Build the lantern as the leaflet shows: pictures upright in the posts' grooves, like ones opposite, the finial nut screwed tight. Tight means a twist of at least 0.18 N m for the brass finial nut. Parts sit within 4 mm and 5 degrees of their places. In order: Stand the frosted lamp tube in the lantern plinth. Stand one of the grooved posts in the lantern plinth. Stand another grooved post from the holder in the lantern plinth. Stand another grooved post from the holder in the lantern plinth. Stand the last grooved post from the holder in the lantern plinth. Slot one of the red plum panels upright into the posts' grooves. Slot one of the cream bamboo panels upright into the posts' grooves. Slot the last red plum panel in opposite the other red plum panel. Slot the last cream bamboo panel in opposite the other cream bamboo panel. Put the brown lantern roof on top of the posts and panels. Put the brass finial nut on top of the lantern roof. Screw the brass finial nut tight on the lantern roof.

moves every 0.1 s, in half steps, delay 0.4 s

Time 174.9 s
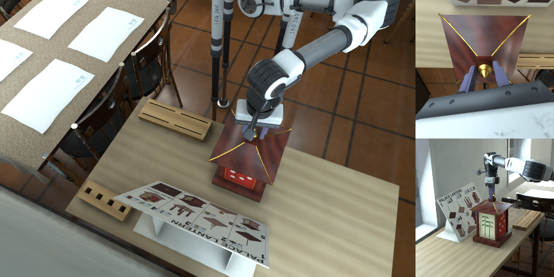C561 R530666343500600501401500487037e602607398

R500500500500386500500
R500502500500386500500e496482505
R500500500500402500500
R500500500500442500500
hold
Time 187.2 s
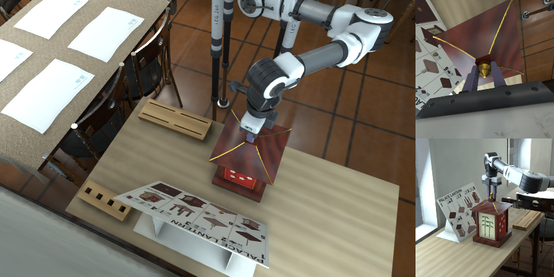C561 R530667343500600499569500572028e604622394

hold
R500500500500464500500
hold
hold
R500500500500510500500
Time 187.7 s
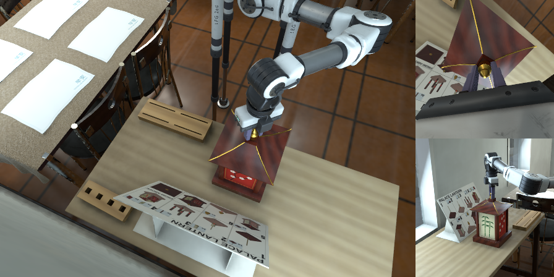C561 R530667343500600499587500549028e604624393

R500500500500522500500e500484503
R500500500500530500500e499472506
R500500500500528500500
R500500500500518500500
hold
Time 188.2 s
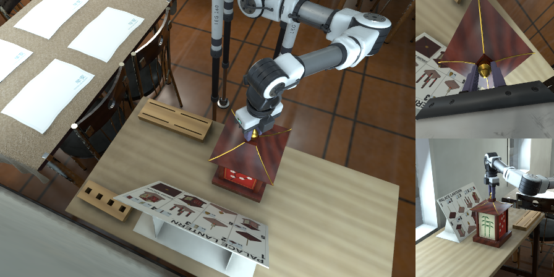C561 R530667343500600499591500541028e604623394

hold
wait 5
R499502498500536500500
R499502498500572500500
R499502498500588500500
R500502500500586500500
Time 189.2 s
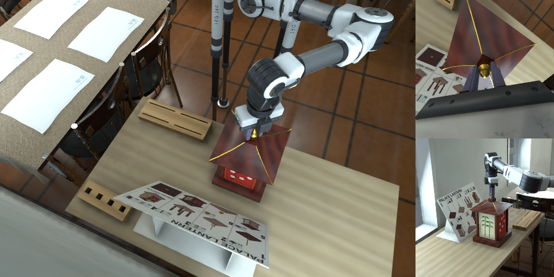C561 R530667343500600500595500531027e604621394

R500500500500482500500
hold
hold
hold
hold
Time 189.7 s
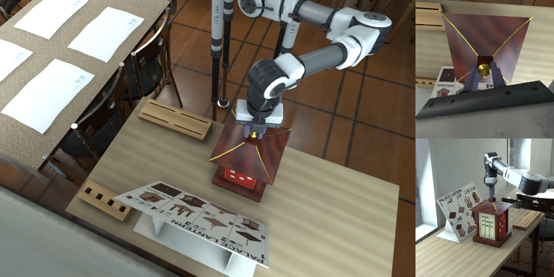C561 R530667343500600500597500476027e604623394

R500500500500510500500
R500500500500522500500
R500500500500530500500
R500500500500530500500
R500500500500522500500
hold
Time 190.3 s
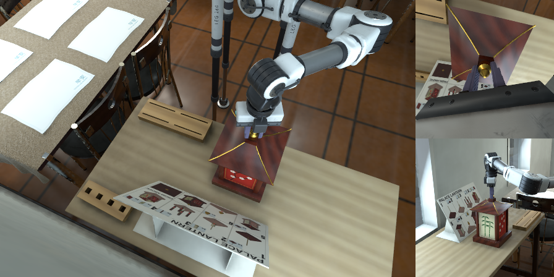C561 R530667343500600500600500497027e604623394

hold
R500500500500502500533
hold
hold
hold
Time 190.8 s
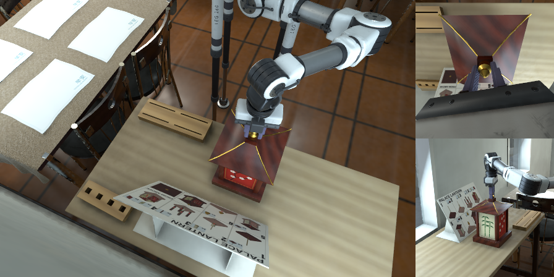C561 R530667343500600500598500481027e604624393

hold
hold
R500496500
R500478500e498472504
R500456500e494444509
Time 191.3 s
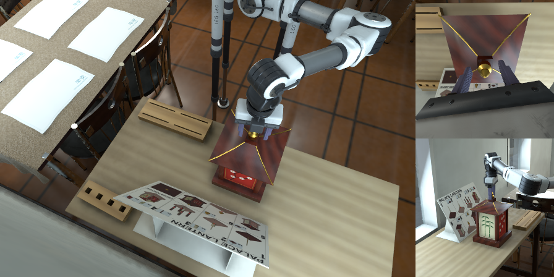C561 R530667343500600500598500480060e604624393

R500430500e491440509
R500418500e486448505
R500426500
R500448500
R500472500
hold
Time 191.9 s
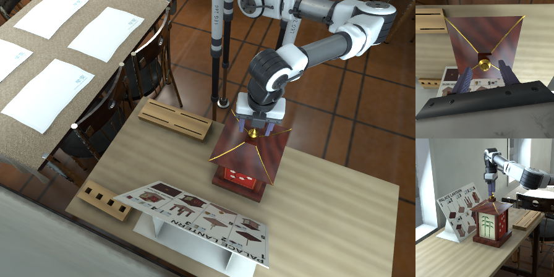C561 R530656343500600500598500480060e602613395

hold
hold
hold
hold
hold
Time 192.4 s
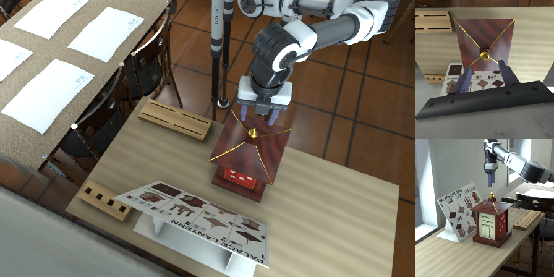C561 R530647343500600500598500480060e601609395

hold
hold
hold
hold
hold
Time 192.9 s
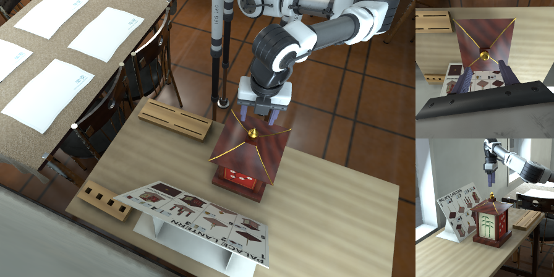C561 R530647343500600500598500480060e601609395

hold
hold
hold
hold
hold
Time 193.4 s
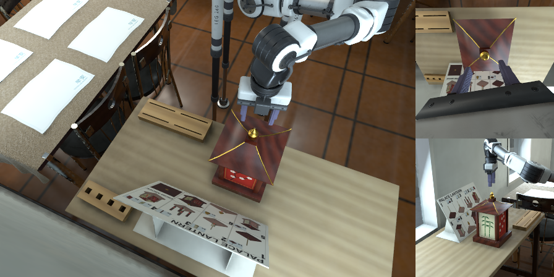C561 R530647343500600500598500480060e601609395

done
